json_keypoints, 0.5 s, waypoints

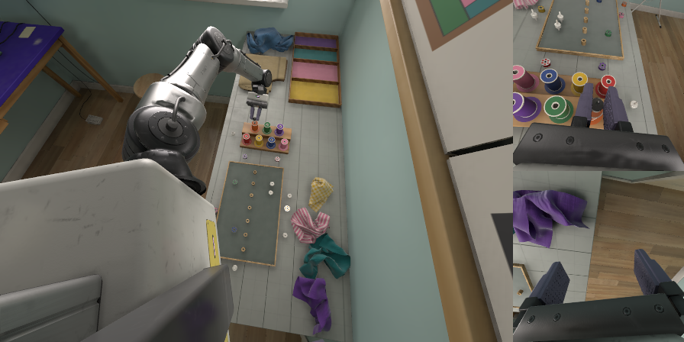R 293 -322 149, 0 0 -100, 0 -100 0, 94. L 269 582 138, -35 -79 -50, -91 41 0, 18. Head 79 69. Camera 171 55 814, 7 35 -93, 98 -20 0
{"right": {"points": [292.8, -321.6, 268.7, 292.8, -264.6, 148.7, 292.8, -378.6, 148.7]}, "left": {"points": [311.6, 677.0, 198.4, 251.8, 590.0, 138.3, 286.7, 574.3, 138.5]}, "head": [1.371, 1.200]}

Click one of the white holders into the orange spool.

{"right": {"points": [292.9, -321.4, 268.6, 292.9, -264.4, 148.6, 293.0, -378.4, 148.6]}, "left": {"points": [312.0, 677.9, 190.6, 255.3, 589.3, 130.8, 283.4, 576.7, 130.7]}}
